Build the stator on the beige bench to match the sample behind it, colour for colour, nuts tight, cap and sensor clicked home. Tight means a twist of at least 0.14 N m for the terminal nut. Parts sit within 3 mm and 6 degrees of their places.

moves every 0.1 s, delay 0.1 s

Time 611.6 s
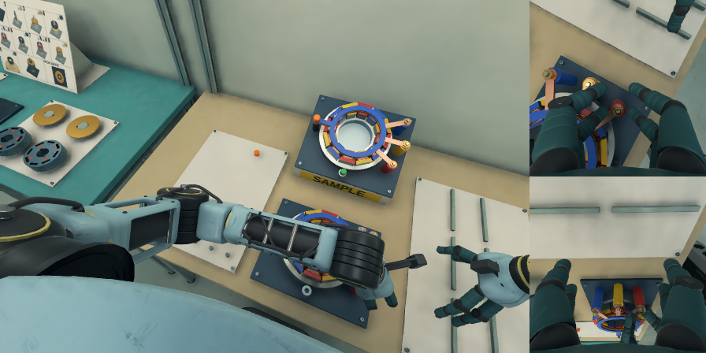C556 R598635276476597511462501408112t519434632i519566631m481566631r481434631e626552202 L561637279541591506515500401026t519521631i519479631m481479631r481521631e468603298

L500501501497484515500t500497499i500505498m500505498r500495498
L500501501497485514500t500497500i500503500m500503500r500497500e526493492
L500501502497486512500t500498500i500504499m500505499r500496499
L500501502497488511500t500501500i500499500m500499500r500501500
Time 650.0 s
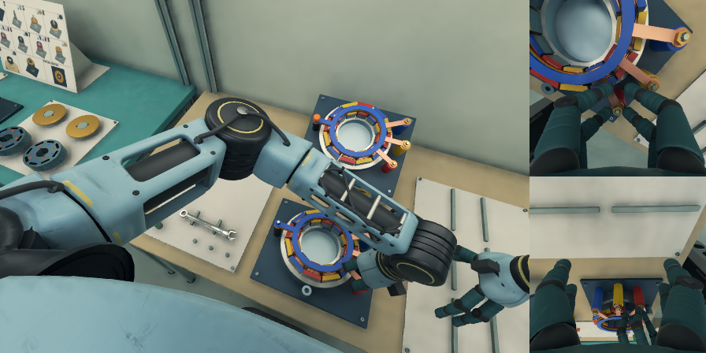C556 R598635276476597511462501408112t519434632i519566631m481566631r481434631e626552201 L555639282497600507597501523018t519518631i519484631m481483631r481517630e491566312

hold
Lm500499500
L498500500500499499500
L498499500500495499500
L497497499500490500500
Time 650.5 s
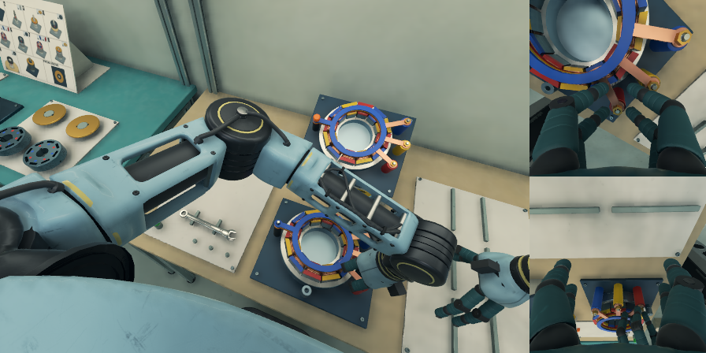C556 R598635276476597511462501408112t519434632i519566631m481566631r481434631e626552201 L555640282497600507597501525022t519519631i519481631m481481631r481519631e491566312

L496496498500481500500
L495495498500472500500
L494497497500461500500
L493498495500451500500
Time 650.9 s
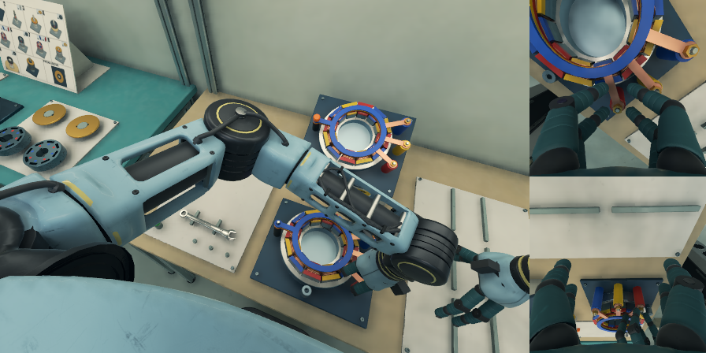C556 R598635276476597511462501408112t519434632i519566631m481566631r481434631e626552201 L554638281496600507590501544022t519519631i519481631m481481631r481519631e490567312

L492499493500441500500e499509497
L493499491500433500500
L494499490500429500500
L496500489500427500500
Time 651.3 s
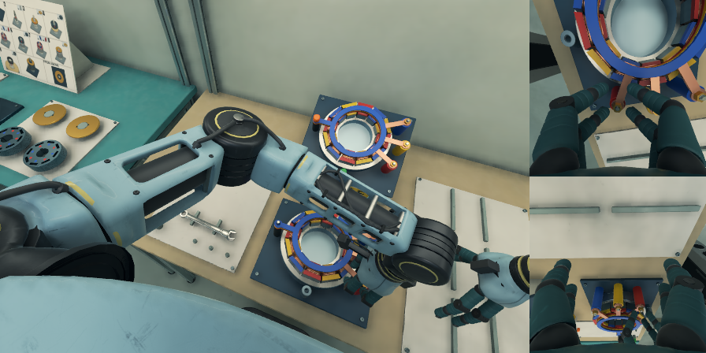C556 R598635276476597511462501408112t519434632i519566631m481566631r481434631e626552201 L552639279493600502538501593022t519519631i519481631m481481631r481519631e489571312

L498500488500426501500
L500500488500426501500
L502500489500426500500
L504500490500426500500e496514494
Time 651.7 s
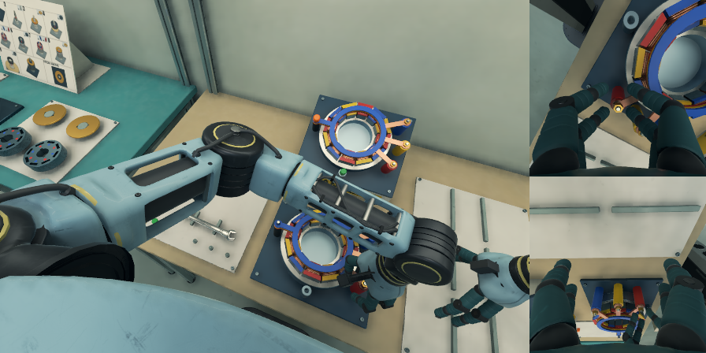C556 R598635276476597511462501408112t519434632i519566631m481566631r481434631e626552201 L553639275493600496461500592022t519519631i519481631m481481631r481519631e488576310

L506500491500425500500e496514494
L507500493500425500500
L508500495500425500500
L509499497500426500500
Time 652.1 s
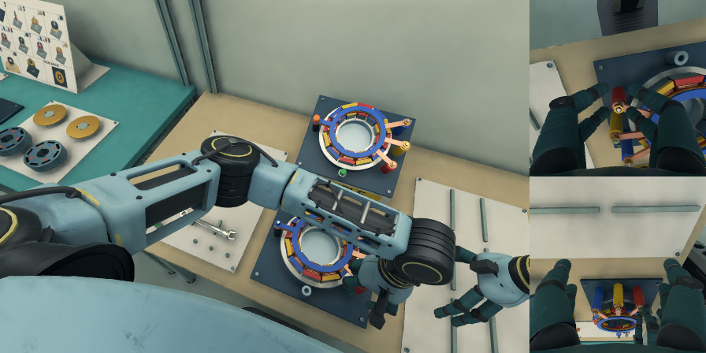C556 R598635276476597511462501408112t519434632i519566631m481566631r481434631e626552202 L555639273497600493411500545022t519519631i519481631m481481631r481519631e487580308

L509499499500426499500
L509500501500426499500
L508500503500426499500
L508500505500425500500e497514490
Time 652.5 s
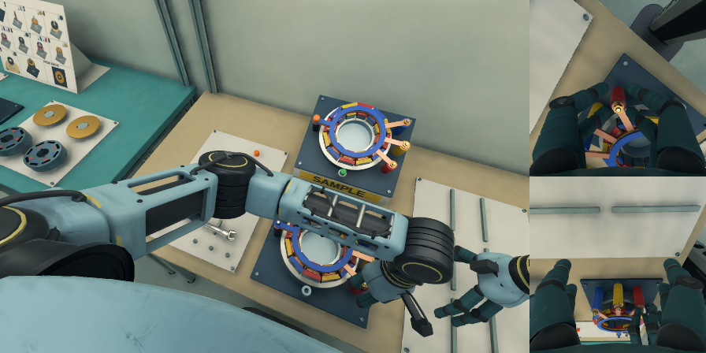C556 R598635276476597511462501408112t519434632i519566631m481566631r481434631e626552202 L559639273504600493409500458022t519519631i519481631m481481631r481519631e485587305

L506499507500425500500
L505499508501426500500
L502499509501426500500
L501499510501427499500
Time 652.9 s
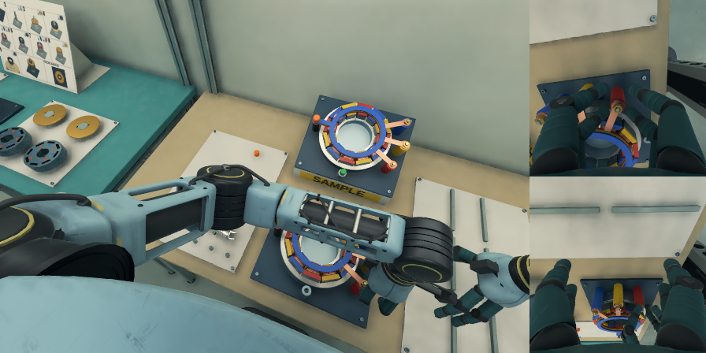C556 R598635276476597511462501408112t519434632i519566631m481566631r481434631e626552202 L561639276507600498467500406022t519519631i519481631m481481631r481519631e484591301

L498500510501430499500e497515486
L497501509501435499500e498513486
L496502507501444500500e499511487
L496503506501454500500e500509488
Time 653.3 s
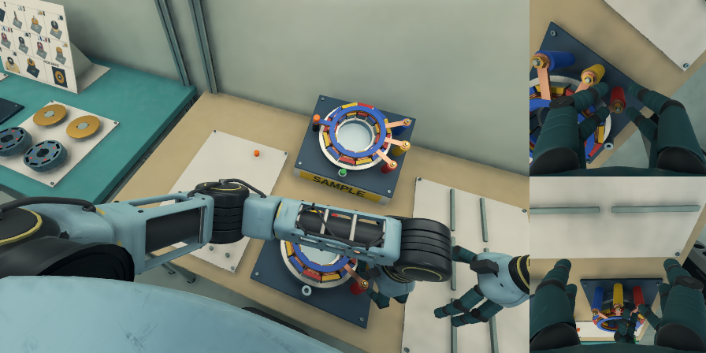C556 R598635276476597511462501408112t519434632i519566631m481566631r481434631e626552202 L561639279507600503537500407022t519519631i519481631m481481631r481519631e483596297

L497503504501465500500
L497503503500476500500
L498502501500486500500
L498501501500493500500
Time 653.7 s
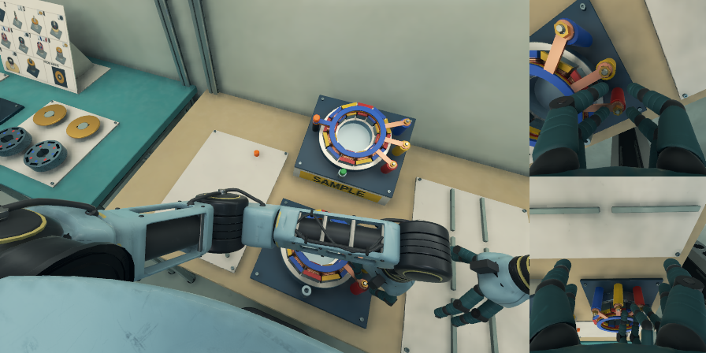C556 R598635276476597511462501408112t519434632i519566631m481566631r481434631e626552202 L560640281506600505563501423022t519519631i519481631m481481631r481519631e483598295

hold
hold
hold
Lt500496501i500505500m500505500r500495500
hold
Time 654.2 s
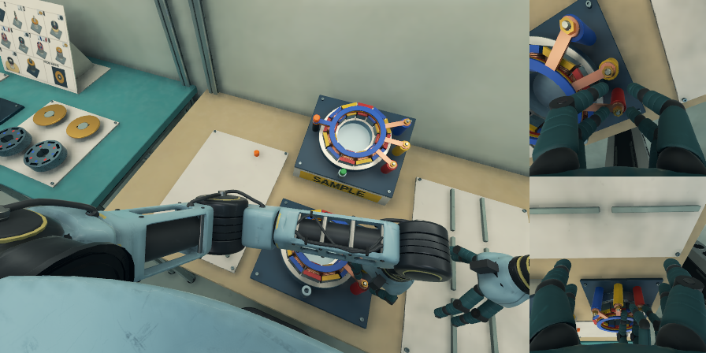C556 R598635276476597511462501408112t519434632i519566631m481566631r481434631e626552202 L560640281505600506566501425021t519518631i519481631m481482631r481519631e483598294

Lt500496500i500505500m500505500r500495500
Li500503499m500503499r500497499
Lt500495498i500507497m500507497r500493497
Lt500498499i500503499m500503499r500497499
Lt500496499i500506498m500506498r500494498
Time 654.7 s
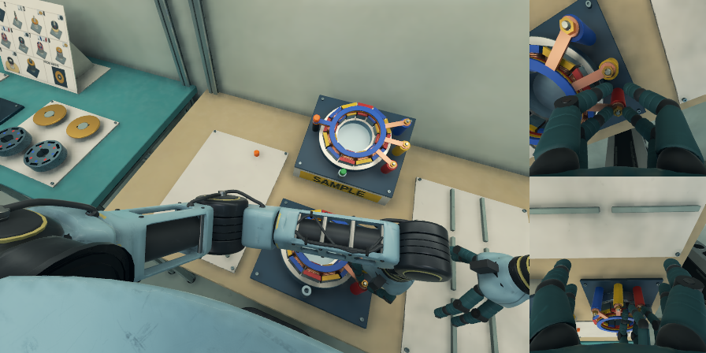C556 R598635276476597511462501408112t519434632i519566631m481566631r481434631e626552202 L560640281505600506566501425011t519514631i519487630m481487631r481514631e483598294

hold
hold
hold
hold
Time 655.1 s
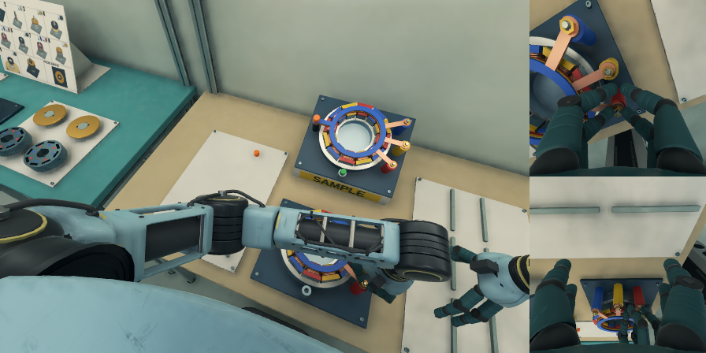C556 R598635276476597511462501408112t519434632i519566631m481566631r481434631e626552202 L560640281505600506566501425001t519510630i519493629m481488630r481513630e483598294

hold
L499500498500505500500
L500500498500510500500
L500500497500517500500
L500499496500522499500
L500499496500525499500
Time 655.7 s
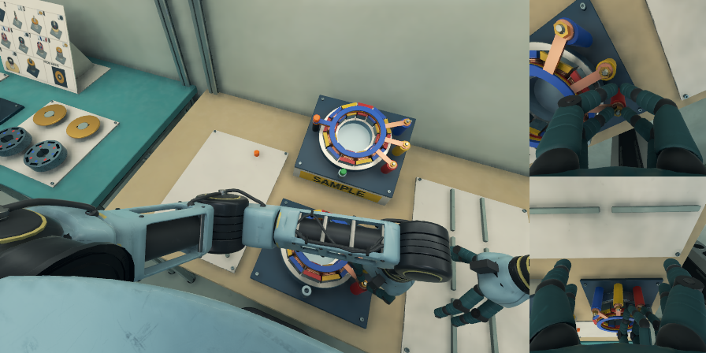C556 R598635276476597511462501408112t519434632i519566631m481566631r481434631e626552202 L560640281505600505560501420001t519510630i519493629m481488630r481513630e483598294

L500499496500527499500
L500500496500527500500
L500500496500527500500
L500500496500527500500e502492509
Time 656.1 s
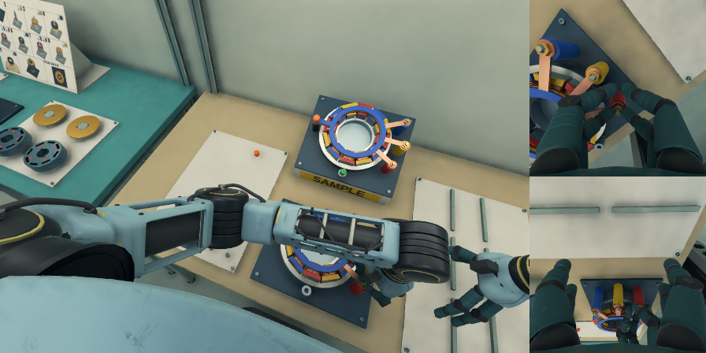C556 R598635276476597511462501408112t519434632i519566631m481566631r481434631e626552202 L561640279507600503532501405001t519510630i519493629m481488630r481513630e483596297

L499500495500527500500
L499500495500528500500
L499500495500527500500
L498500495500527500500
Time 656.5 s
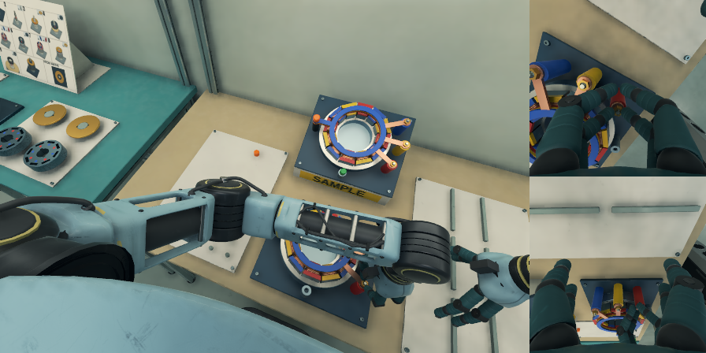C556 R598635276476597511462501408112t519434632i519566631m481566631r481434631e626552202 L562640278508600501503501400001t519510630i519493629m481488630r481513630e484593299

L498500496500527500500
L498501496499528500500
L497501496499528500500
L497501496500527500500
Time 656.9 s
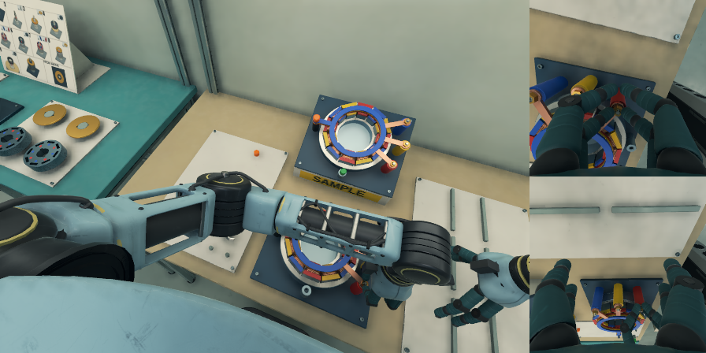C556 R598635276476597511462501408112t519434632i519566631m481566631r481434631e626552202 L562640277508600499474501404001t519510630i519493629m481488630r481513630e484592301

L496501496500527500500
L497501496500527500500
L496500497499527500500e502492506
L496500497500527500500e502491506
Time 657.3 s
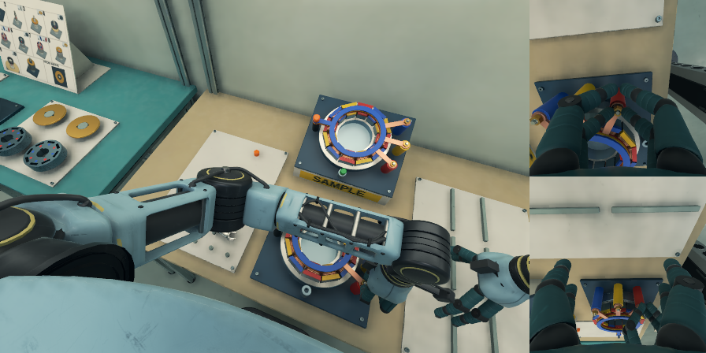C556 R598635276476597511462501408112t519434632i519566631m481566631r481434631e626552202 L561640275507600497450501413001t519510630i519493629m481488630r481513630e484591302

L496501497500527500500
L496501497500527500500
L496501497499528500500
L495501498499528500500
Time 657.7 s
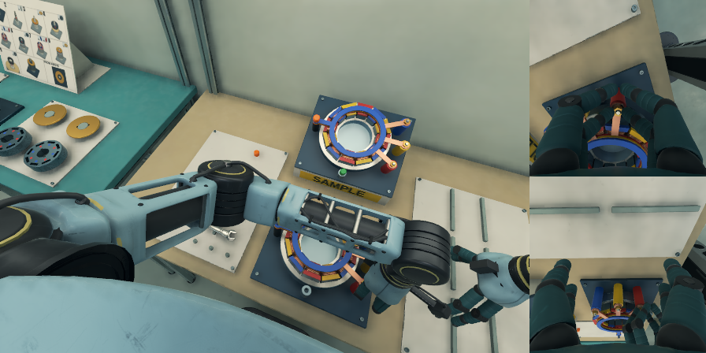C556 R598635276476597511462501408112t519434632i519566631m481566631r481434631e626552202 L560641274505600495425501434001t519510630i519493629m481488630r481513630e485588304

L495501498499527499500
L495501498500527499500
L495500498500527500500
L495500499500527500500
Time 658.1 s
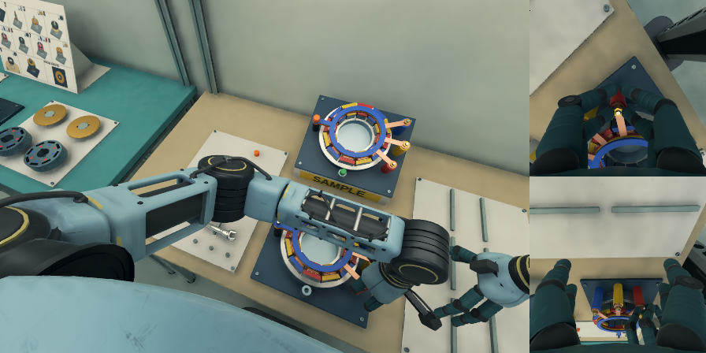C556 R598635276476597511462501408112t519434632i519566631m481566631r481434631e626552202 L559641273504600493409501459001t519510630i519493629m481488630r481513630e485586305

L495500499500527500500
L495500499500527500500
L495500499500528500500
L495499500500528500500
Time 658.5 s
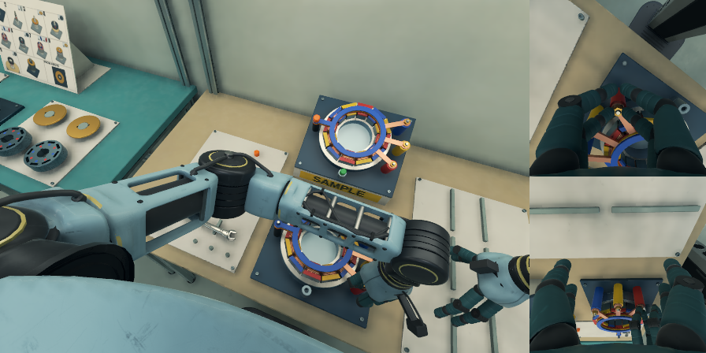C556 R598635276476597511462501408112t519434632i519566631m481566631r481434631e626553202 L558641273502600492401501488001t519510630i519493629m481488630r481513630e486585306

L494499500500528500500
L495499500500527500500
L495499500500527500500
L495499500500527500500e503491504
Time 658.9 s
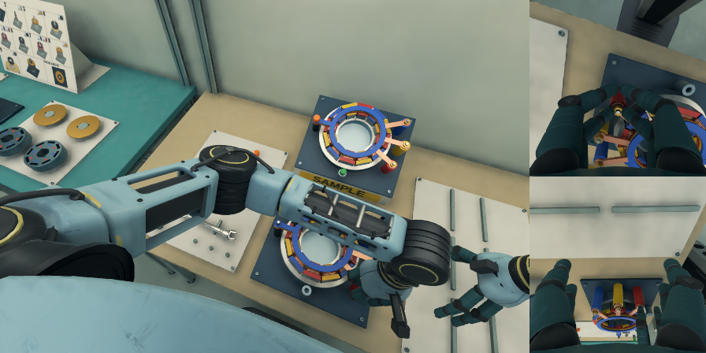C556 R598635276476597511462501408112t519434632i519566631m481566631r481434631e626552202 L556640273499600492402501518001t519510630i519493629m481488630r481513630e486583307

L495499501500527500500
L495500501500527500500
L495500502500527500500
L495500502500527500500
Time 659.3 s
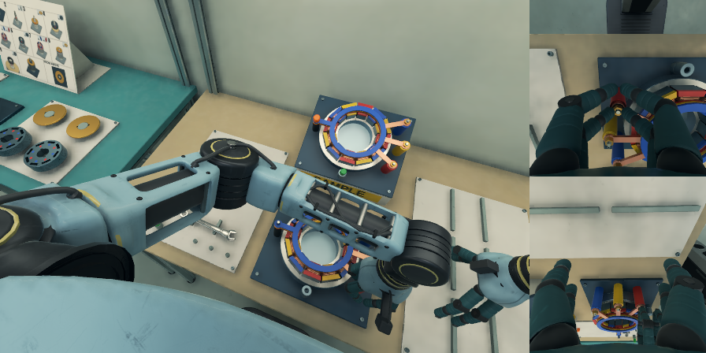C556 R598635276476597511462501408112t519434632i519566631m481566631r481434631e626552202 L555640273497600493411501545001t519510630i519493629m481489630r481513630e487580308

L495500502500528500500
L495500503500528500500
L496500503500527500500
L496500503500527501500
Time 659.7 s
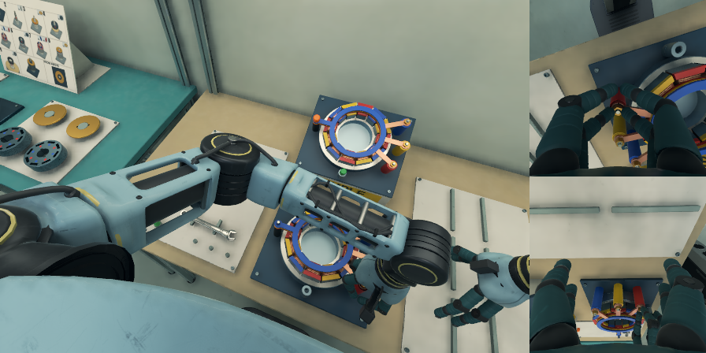C556 R598635276476597511462501408112t519434632i519566631m481566631r481434631e626552202 L554640274495600494428501570001t519510630i519493629m481489630r481513630e487579309

L496500503500527501500
L496500503500527500500
L497500503500527500500
L497499503500527500500
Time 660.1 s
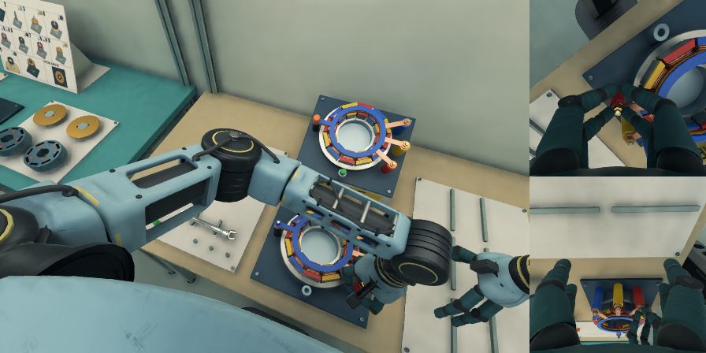C556 R598635276476597511462501408112t519434632i519566631m481566631r481434631e626552202 L553640275493600495448501586001t519510630i519493629m481488630r481512630e488577310

L498499503500528500500
L498500503500528500500
L498500503500527500500
L498500503500527500500
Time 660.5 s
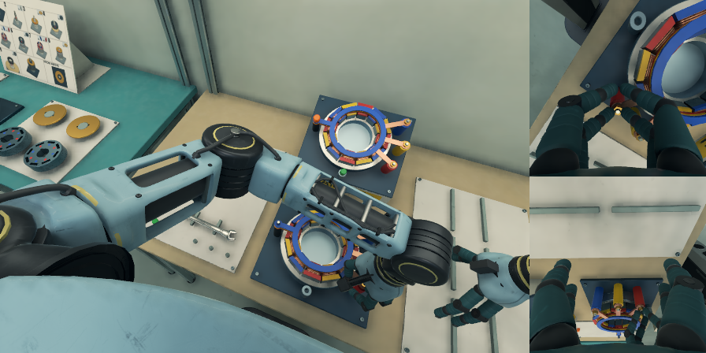C556 R598635276476597511462501408112t519434632i519566631m481566631r481434631e626552202 L552640276492600498479501598001t519510630i519493629m481489630r481512630e488575310

L498500503500527500500
L499501503500527500500e504491501
L499501503500527500500
L500502504500527500500
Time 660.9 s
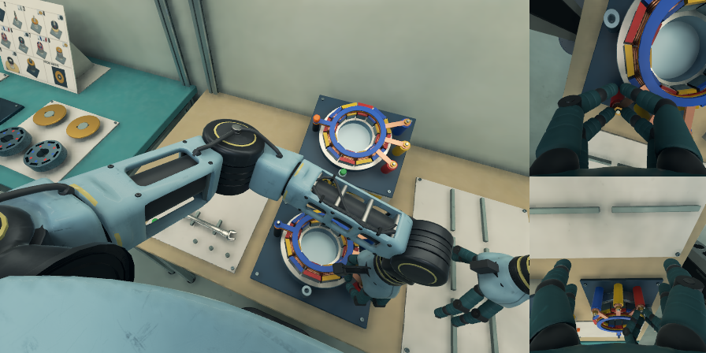C556 R598635276476597511462501408112t519434632i519566631m481566631r481434631e626552201 L552640277492600500508501600001t519510630i519493629m481489630r481512630e489573311

L500502504500528500500
L500501504500528500500
L500501504500527500500
L501501504500527500500
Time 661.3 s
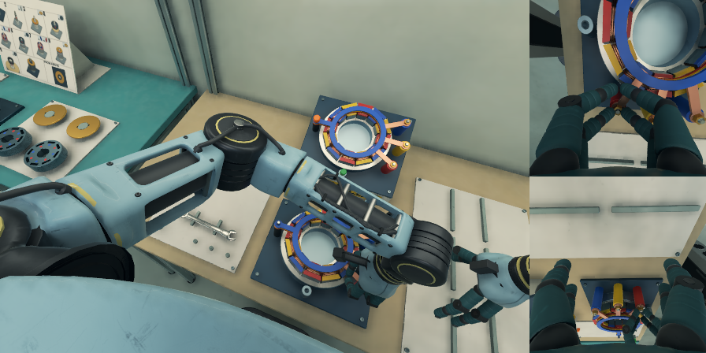C556 R598635276476597511462501408112t519434632i519566631m481566631r481434631e626553202 L552641279492600502538501593001t519510630i519493629m481489630r481512630e490571311

L501501503500527500500
L501501503500527500500
L501501503501527500500
L501502503501527500500
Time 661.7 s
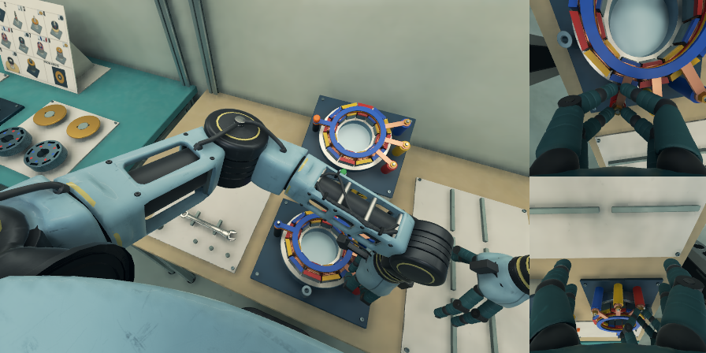C556 R598635276476597511462501408112t519434632i519566631m481566631r481434631e626552202 L553641280493600504563501578001t519510630i519493629m481488630r481512630e490570312

L502502502501527500500
L502502502500527500500
L502501502500527500500
L502501502500527500500
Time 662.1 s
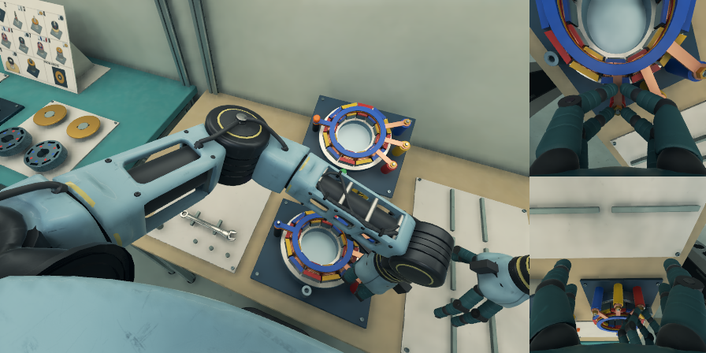C556 R598635276476597511462501408112t519434632i519566631m481566631r481434631e626553202 L554641281495600506583501556001t519510630i519493629m481488630r481512630e491568312

L503501501500527500500
L502501501500523500500
L501501501500517500500
L500501500501510500500
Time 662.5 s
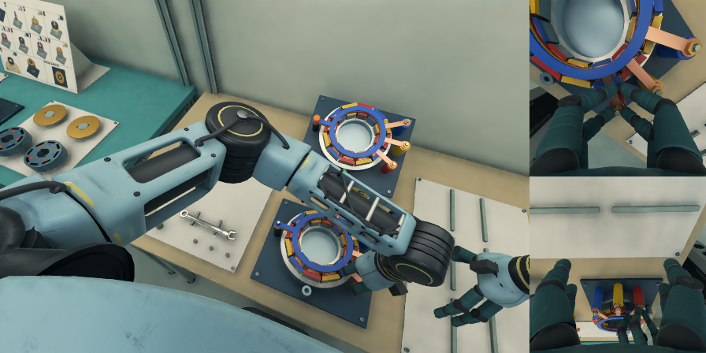C556 R598635276476597511462501408112t519434632i519566631m481566631r481434631e626552202 L555641282497600507595501532001t519510630i519493629m481488630r481512630e491567312

hold
hold
hold
L499501500500500500500
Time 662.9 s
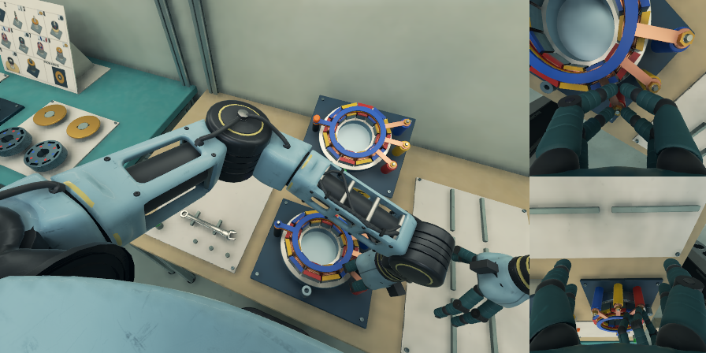C556 R598635276476597511462501408112t519434632i519566631m481566631r481434631e626552202 L555641282497600508597501525001t519510630i519493629m481488630r481512630e491567312

hold
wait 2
L498500500500497500500
L498500499500494500500t500502500i500497501m500502499r500498499
Lt500506501i500492502m500497501r500504501
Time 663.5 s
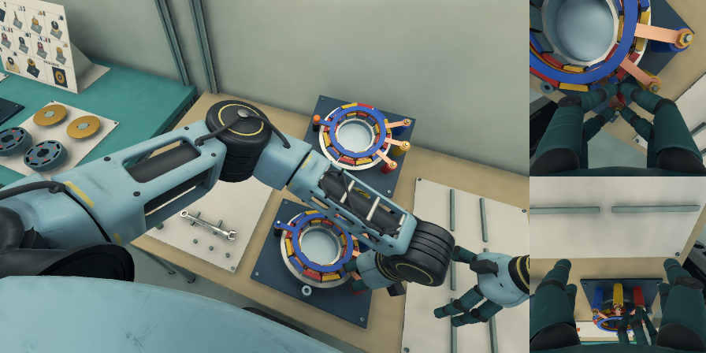C556 R598635276476597511462501408112t519434632i519566631m481566631r481434631e626553202 L555641282497600507596501527002t519510630i519492629m481488630r481512630e491567312

L498500499t500509501i500489502m500493501r500507501
Lt500507501i500490502m500493501r500507501
L498499500i500494501m500494501
Lm500497500
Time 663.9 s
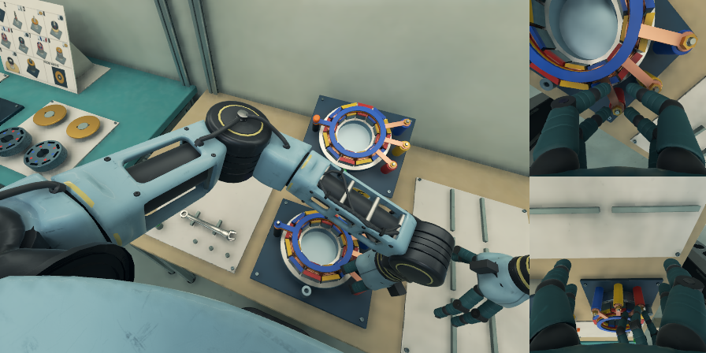C556 R598635276476597511462501408112t519434632i519566631m481566631r481434631e626552201 L555641282497600507595501530020t519518631i519482631m481482631r481518631e491567312

Lm500499500
L498499499500499500500
L498498499500495500500
L497497499500490500500
L496495498500481499500e500498501
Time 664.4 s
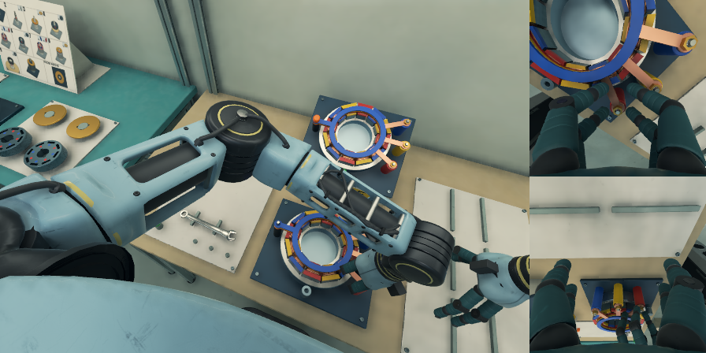C556 R598635276476597511462501408112t519434632i519566631m481566631r481434631e626552201 L555640282496600507595501532021t519519631i519481631m481481631r481519631e491567312

L495495497501472499500
L494496496501460500500
L493498495500450500500
L493499493500441500500
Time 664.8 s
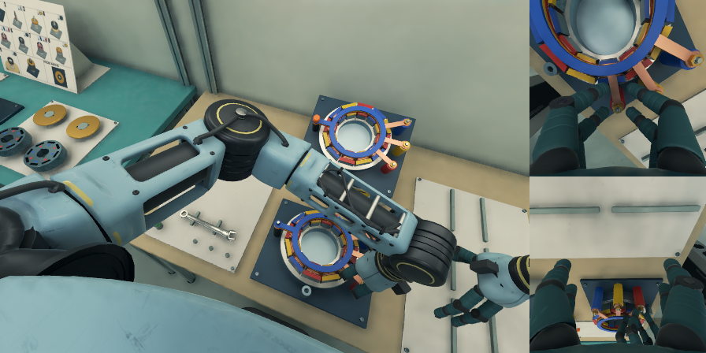C556 R598635276476597511462501408112t519434632i519566631m481566631r481434631e626552201 L554639281495600507584500555021t519519631i519481631m481481631r481519631e490567312

L493500492500434500500
L495500490500429500500
L496500489500427500500e497514496
L498500488500426500500e497514496
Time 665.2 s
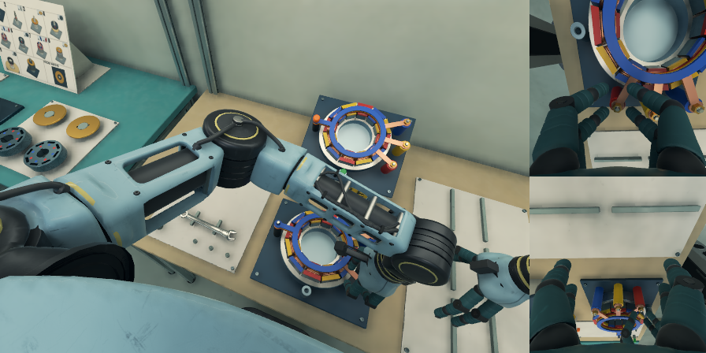C556 R598635276476597511462501408112t519434632i519566631m481566631r481434631e626552201 L552639279492600502532500595021t519519631i519481631m481481631r481519631e489571311

L500500488500426500500e497514496
L503499489500426500500
L505499491500426500500
L506499492500426500500
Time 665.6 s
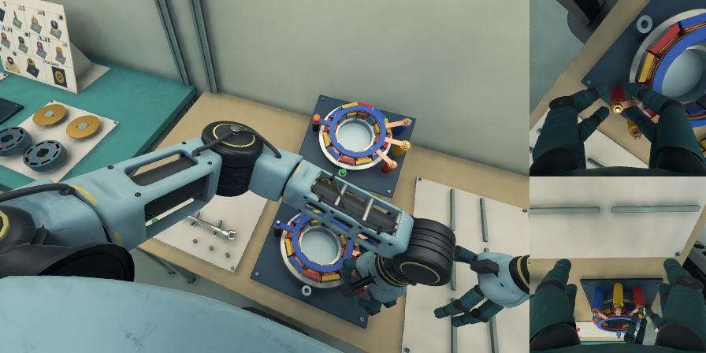C556 R598635276476597511462501408112t519434632i519566631m481566631r481434631e626552201 L553639274494600496446500584021t519519631i519481631m481481631r481519631e488577310

L507500494500426500500
L509500496500426499500
L509500497500426499500
L509500499500426499500e496514492
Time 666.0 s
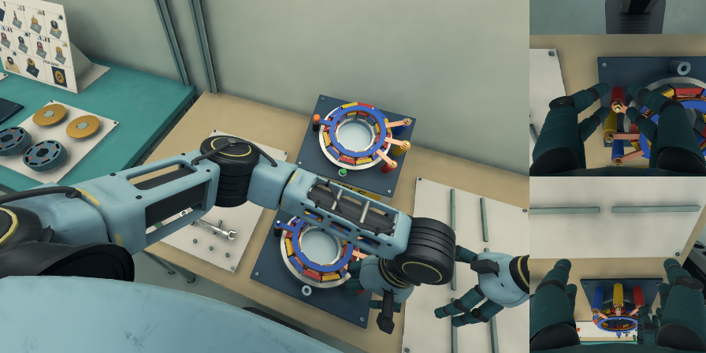C556 R598635276476597511462501408112t519434632i519566631m481566631r481434631e626552201 L556639273499600492402500520021t519519631i519481631m481481631r481519631e486582307

L509500502500426499500e496513492
L508500504500426500500
L508499506500426499500
L506499507500426499500
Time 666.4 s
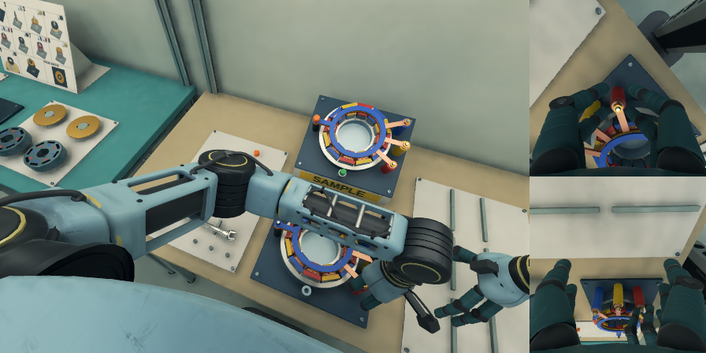C556 R598635276476597511462501408112t519434632i519566631m481566631r481434631e626552202 L560639274504600494417500444021t519519631i519481631m481481631r481519631e485587305

L505499508500426499500
L502500509500426500500e498515487
L501501510501426500500e499514487
L499501510501430500500
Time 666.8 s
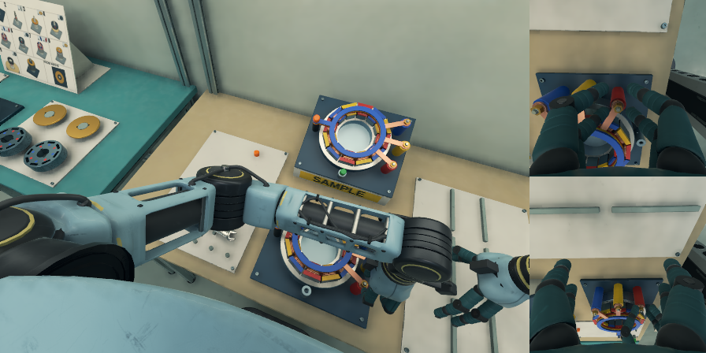C556 R598635276476597511462501408112t519434632i519566631m481566631r481434631e626552202 L561639276508600498472500404022t519519631i519481631m481481631r481519631e484591302

L497502509501435499500
L496502507501445499500
L495502505501454500500
L496502503501466500500
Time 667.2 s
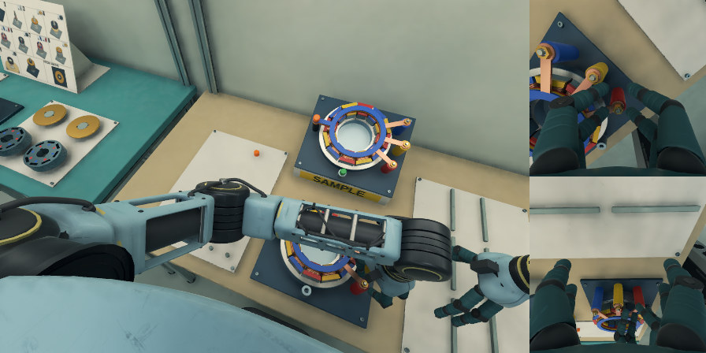C556 R598635276476597511462501408112t519434632i519566631m481566631r481434631e626552201 L561639280507600504548500412022t519519631i519481631m481481631r481519631e483596296

L497503502500475500500
hold
hold
L498500500
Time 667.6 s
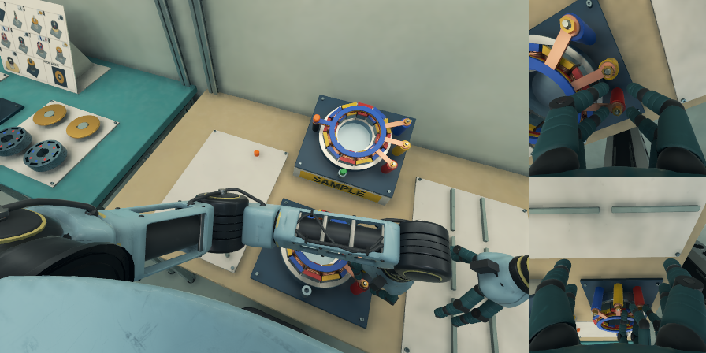C556 R598635276476597511462501408112t519434632i519566631m481566631r481434631e626552202 L560640281505600506569500428022t519519631i519481631m481481631r481519631e483598294

L498500500501499500500
hold
hold
L499499499500500500500t500496500i500505500m500505500r500495500
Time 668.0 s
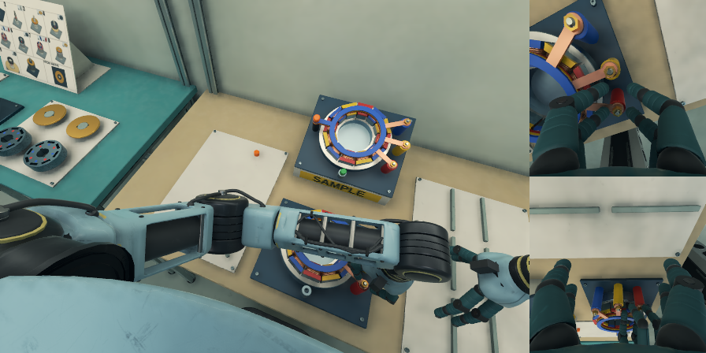C556 R598635276476597511462501408112t519434632i519566631m481566631r481434631e626552202 L560640281505600506570501429022t519519631i519481631m481481631r481519631e483598294

hold
Lt500495500
Lt500499500i500501500m500501500r500499500
Lt500496499i500506498m500506498r500494498
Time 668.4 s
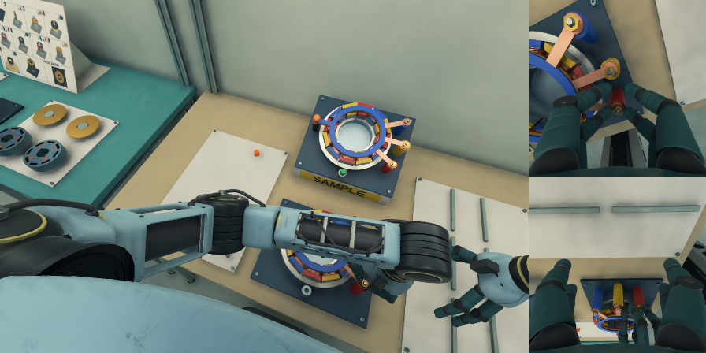C556 R598635276476597511462501408112t519434632i519566631m481566631r481434631e626552202 L560640281505600506570501429013t519514631i519486631m481485631r481515631e483598294

Lt500496499i500507498m500507498r500493498
hold
Lm500506498
hold
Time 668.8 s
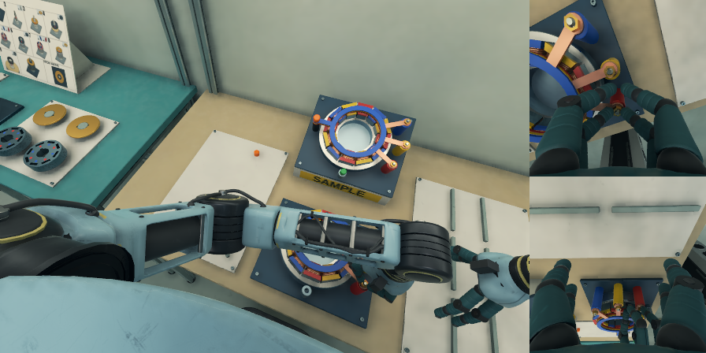C556 R598635276476597511462501408112t519434632i519566631m481566631r481434631e626552201 L560640281505600506570501429002t519510630i519492629m481487631r481512630e483598294

hold
L499500499500505500500t500502501i500496502m500501501r500501501
L499500498500510500500
L500500498500517500500i500496502r500501501e501494507
L500500497500521500500m500502500e501493508
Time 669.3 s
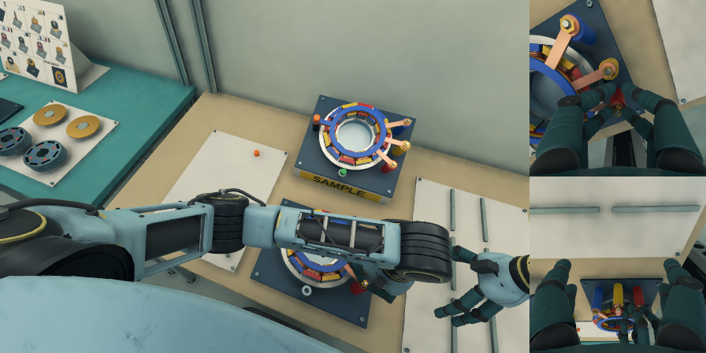C556 R598635276476597511462501408112t519434632i519566631m481566631r481434631e626552201 L560640281505600506566501425006t519512631i519490631m481486632r481513631e483598294

L501500496500525500500e501492509
L501500496500526500500m500503499
L501500496500527499500r500499500
L500500496500527499500r500498500
